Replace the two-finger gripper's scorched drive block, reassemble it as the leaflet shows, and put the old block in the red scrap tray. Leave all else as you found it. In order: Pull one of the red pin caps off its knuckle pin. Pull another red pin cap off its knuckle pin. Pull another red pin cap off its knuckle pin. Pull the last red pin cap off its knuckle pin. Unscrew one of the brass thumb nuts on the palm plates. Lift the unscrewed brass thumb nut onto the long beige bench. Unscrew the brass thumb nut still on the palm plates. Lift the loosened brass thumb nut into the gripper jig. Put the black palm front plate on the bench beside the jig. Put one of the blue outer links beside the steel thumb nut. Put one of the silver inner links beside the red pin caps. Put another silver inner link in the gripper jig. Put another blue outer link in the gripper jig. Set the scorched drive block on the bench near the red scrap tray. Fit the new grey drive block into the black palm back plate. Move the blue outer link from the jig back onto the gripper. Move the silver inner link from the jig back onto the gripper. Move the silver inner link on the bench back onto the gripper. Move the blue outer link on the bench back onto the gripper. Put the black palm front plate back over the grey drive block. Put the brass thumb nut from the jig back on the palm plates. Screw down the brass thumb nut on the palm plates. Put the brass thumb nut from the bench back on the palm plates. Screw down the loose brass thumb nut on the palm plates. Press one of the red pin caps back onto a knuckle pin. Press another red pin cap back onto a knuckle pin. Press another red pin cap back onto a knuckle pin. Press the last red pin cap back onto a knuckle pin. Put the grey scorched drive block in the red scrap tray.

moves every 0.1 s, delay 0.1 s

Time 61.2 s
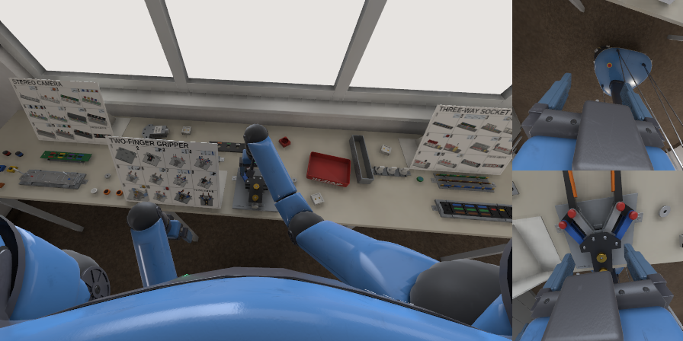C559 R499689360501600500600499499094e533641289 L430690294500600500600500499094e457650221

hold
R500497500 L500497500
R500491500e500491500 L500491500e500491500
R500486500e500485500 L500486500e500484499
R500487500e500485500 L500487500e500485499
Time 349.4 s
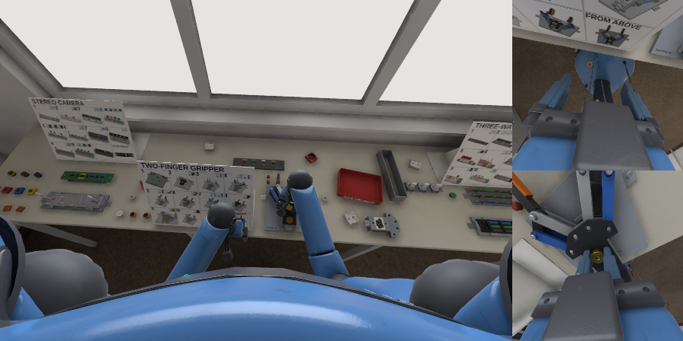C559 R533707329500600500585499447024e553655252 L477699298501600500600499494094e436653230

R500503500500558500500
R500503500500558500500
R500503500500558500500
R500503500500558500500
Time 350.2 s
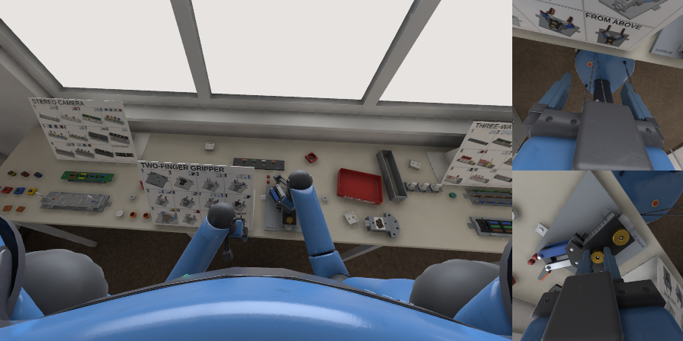C559 R533707330499600500431499428024e553655252 L477699298501600500600499494094e436653230

R500503501500507500500
R500503501500478500500
R500503501500454500500
R500501501500444500500
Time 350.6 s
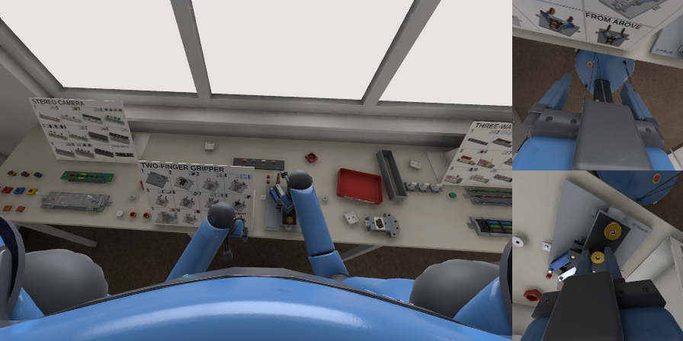C559 R533708330499600500421499438032e553655253 L477699298501600500600499494094e436653230

R500499499500442500500
R500499499500442500500
R500500499500442500500
R500500500500442500500
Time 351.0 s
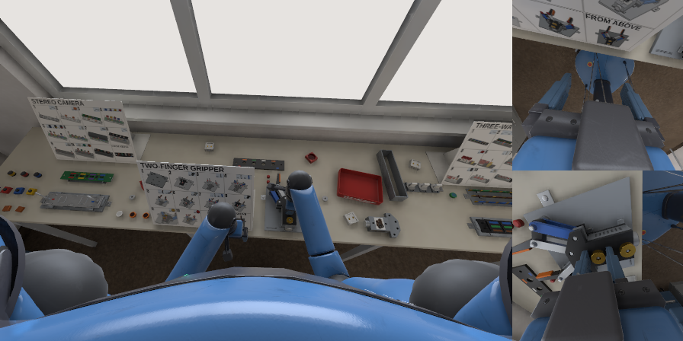C559 R533708329500600499497499400032e553655252 L477699298501600500600499494094e436653230

R500500500500443500500
R500500500500443500500
R500500500500442500500
R500500500500442500500
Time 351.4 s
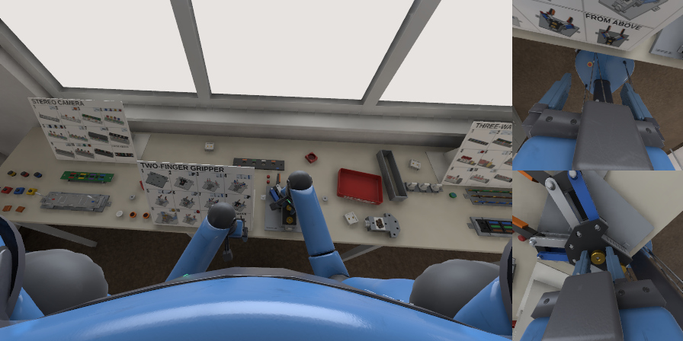C559 R533708329500600500576499434032e553655252 L477699298501600500600499494094e436653230

R500500500500443500500
R500499500500443500500
R500499500500443500500
R500500499500442500500
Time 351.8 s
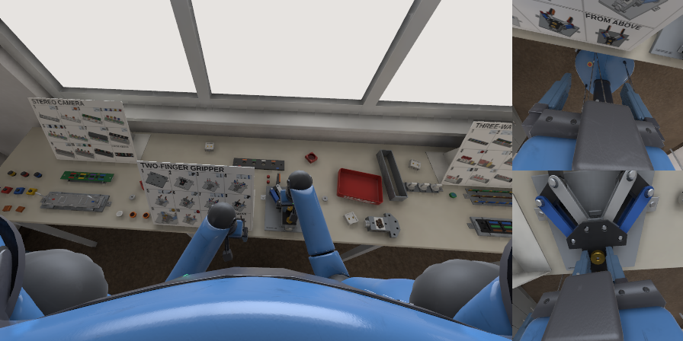C559 R534708329500600500598500517032e553655252 L477699298501600500600499494094e436653230

R500500499500442500500
R500499500500443500500
R500499500500442500500
R500500500501442500500
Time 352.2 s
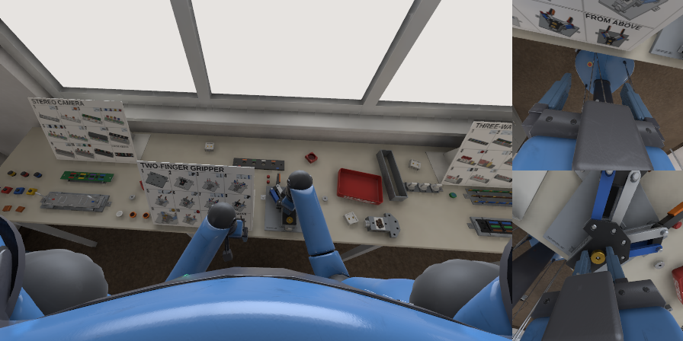C559 R534708329500600500549500587032e553655252 L477699298501600500600499494094e436653230

R500500500501442500500
R500500499500443500500
R500500499500443500500
R500500500500442500500
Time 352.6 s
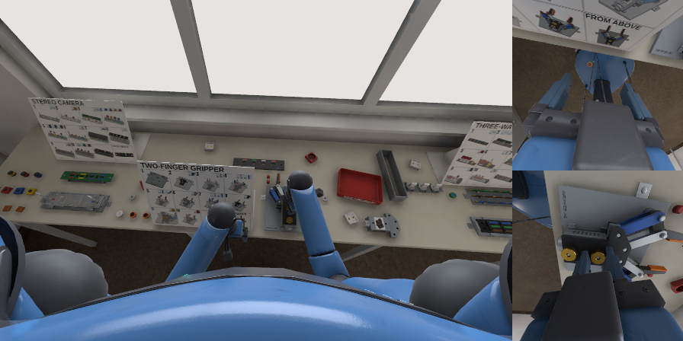C559 R534708330499600500463499593032e553655252 L477699298501600500600499494094e436653230

R500500501500442500500
R500500501500443500500
R500500500501447500486
R500500499501467500500
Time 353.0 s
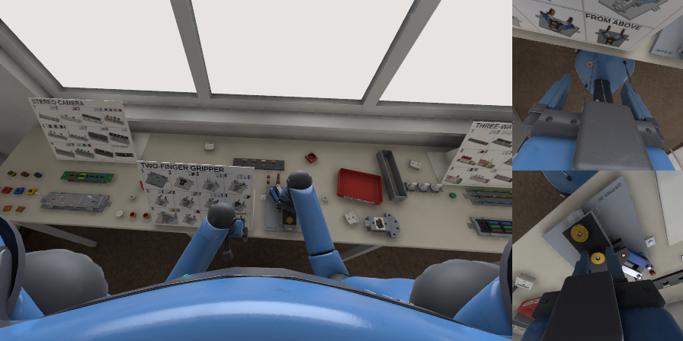C559 R533708330499600500405499531032e553655252 L477699298501600500600499494094e436653230

R500500499500488500500
hold
hold
hold
R500500500500525500492
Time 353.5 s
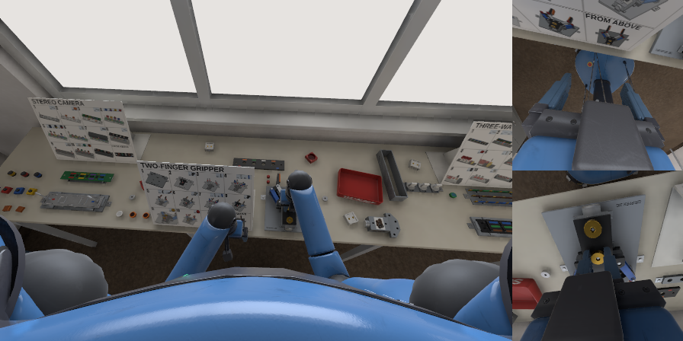C559 R533708330499600500400499501024e553655252 L477699298501600500600499494094e436653230

R500500501500549500500
R500500501500557500500
R500500501500557500500
R500500501500557500500
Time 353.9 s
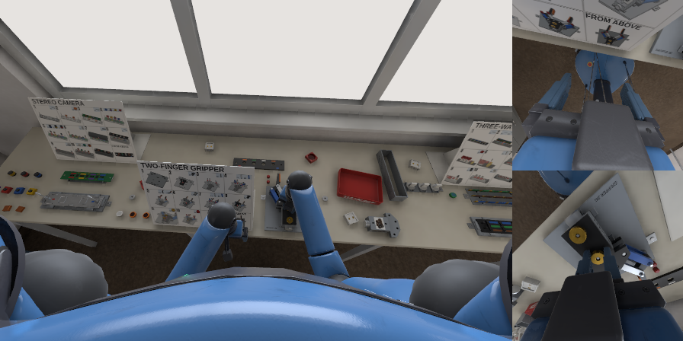C559 R533708330499600500417499556024e553655252 L477699298501600500600499494094e436653230

R500500500500557500500
R501500500500557500500
R501500500500557500500
R500500500500557500500
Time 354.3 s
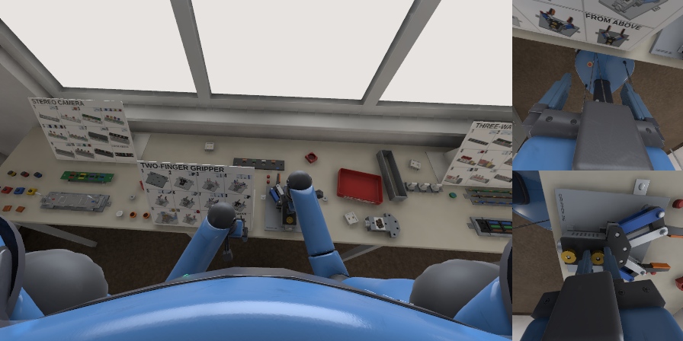C559 R534708330500600501491499600024e553655252 L477699298501600500600499494094e436653230

R500500500500558500500
R500499500500557500500
R500499500500557500500
R500499500500557500500
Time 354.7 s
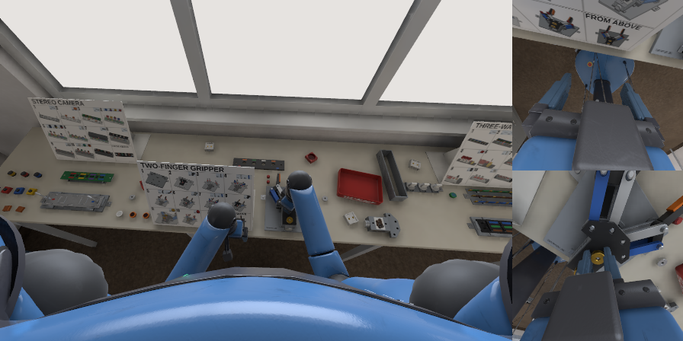C559 R534708329500600501571499571024e553655252 L477699298501600500600499494094e436653230

R500499500500558500500
R500499500500558500500
R501499500500557500500
R501499500500557500500
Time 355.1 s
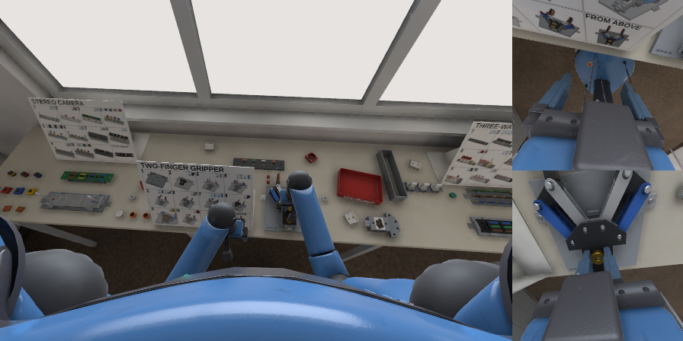C559 R534708329501600500600499490024e553655252 L477699298501600500600499494094e436653230

R501499500500557500500
R500498500500557500500
R500498500500556500500
R500498500500546500500
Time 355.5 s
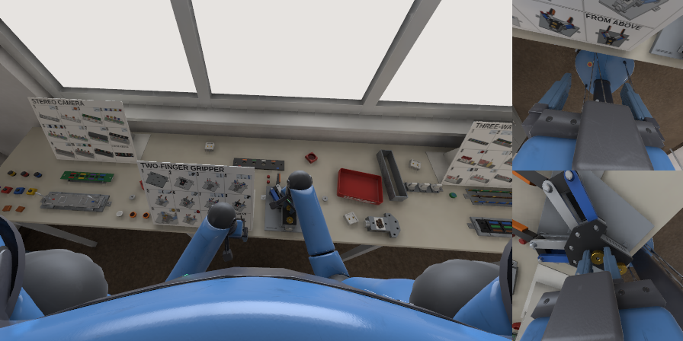C559 R533708329501600499556499417024e553655252 L477699298501600500600499494094e436653230

R500499500500535500500
R500499500500531500500
R500499500500531500500
R500499501500531500500
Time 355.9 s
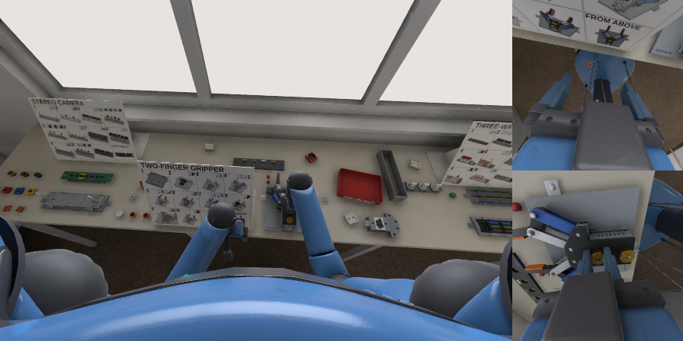C559 R533708329500600499500499400024e553655252 L477699298501600500600499494094e436653230

R499499501500528500500
R499499501500518500500
hold
hold
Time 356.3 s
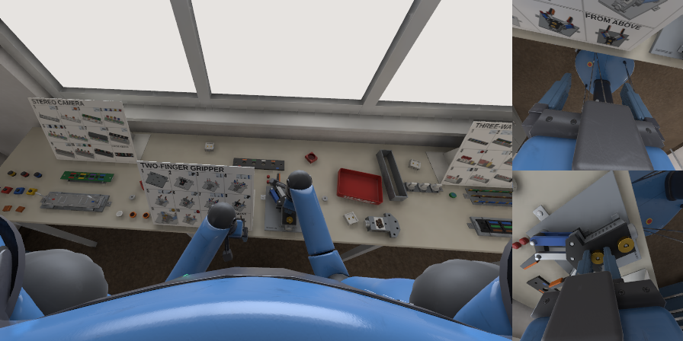C559 R533708329500600499463499407024e553655253 L477699298501600500600499494094e436653230

R500499501501501500514
R500499501501501500511
hold
R500499500500500500500
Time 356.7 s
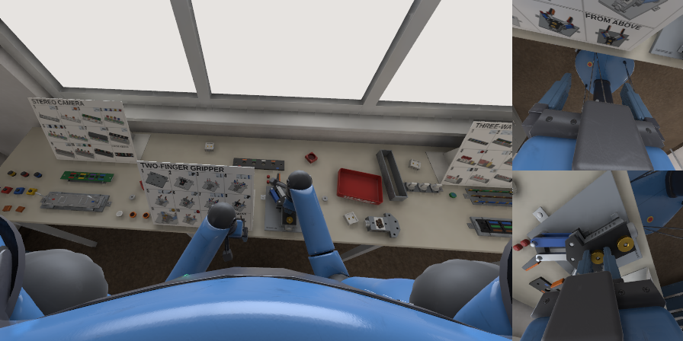C559 R533708330500600499461499408028e553655252 L477699298501600500600499494094e436653230

hold
hold
R499493501500497500492
R499487505500493500500
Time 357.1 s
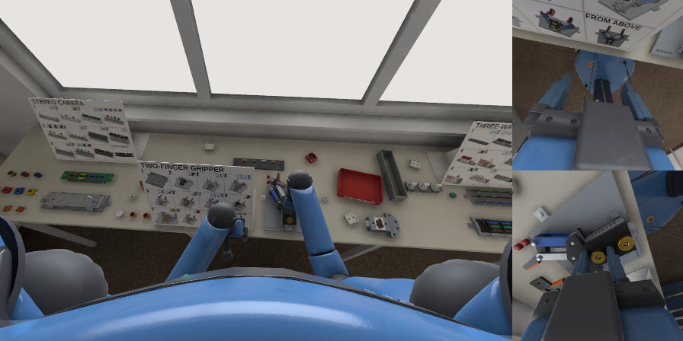C559 R533708329500600499462499408028e553655252 L477699298501600500600499494094e436653230

R498486513500487500500
R498488523501480500500
R497494531500470500500
R496498536500462500500
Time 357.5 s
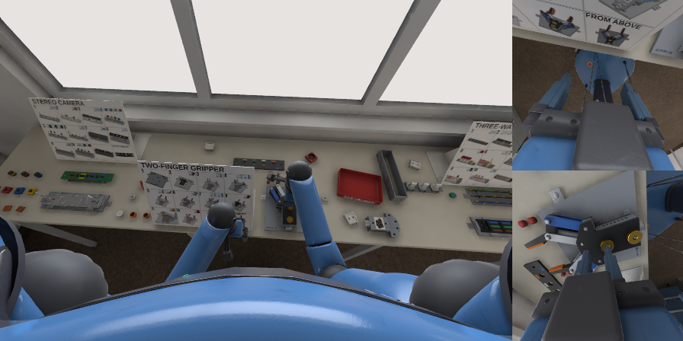C559 R532702337500600500486500401027e552654258 L477699298501600500600499494094e436653230

R495499536500458500500
R494500534500457500500
R494500533501458500500
R493499531501459500500
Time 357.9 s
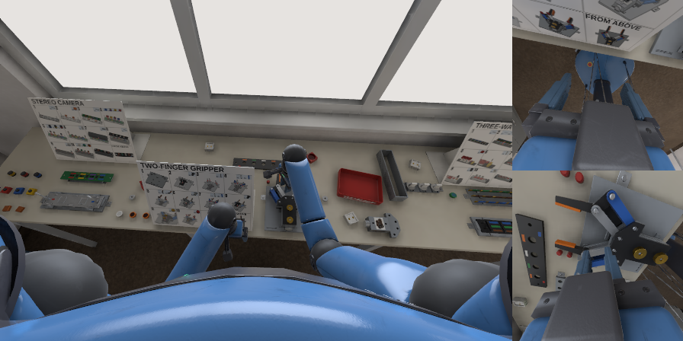C559 R530702352500600499548499412027e548650273 L477699298501600500600499494094e436653230

R490498528500462500500
R487498523500466500500
R484499517501471500500
R482500512501474500500
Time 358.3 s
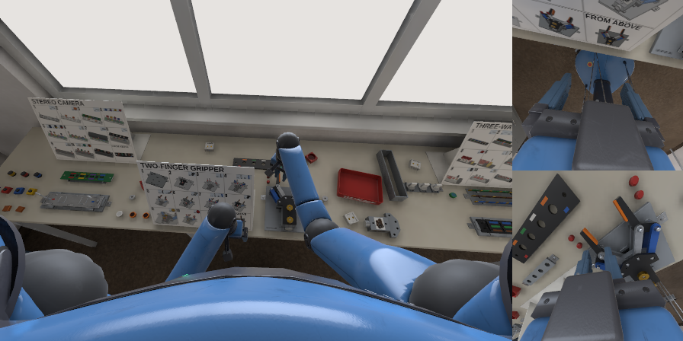C559 R525702363501600499587499451027e545645286 L477699298501600500600499494094e436653229

R478502509500475500500
R476504506500476500500
R481509504500481500500
R489515502500487500500
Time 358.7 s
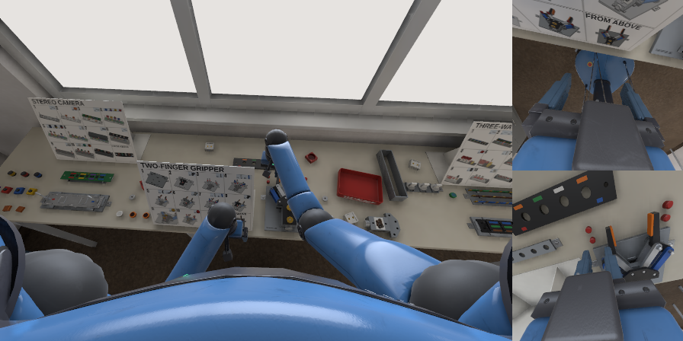C559 R516704367501600500599499487027e540642291 L477699298501600500600499494094e436653230

R496521501501493501500
R500524500
R501520499
R501513499
